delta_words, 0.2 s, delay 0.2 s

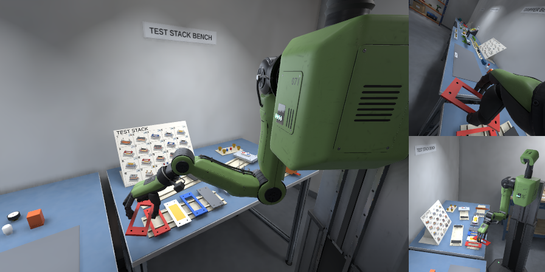R -195 430 481, -16 99 -1, -99 -16 -7, 53, tips 15 13 124, 24 81 126, 6 81 125, -10 42 56. Base. Camera 559, 0 32 95, 100 -1 0

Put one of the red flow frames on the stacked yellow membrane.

R right 1 up 1 away 1 tipaway 0 close 15t500514499i500493500m499492498r500500500 B500500382
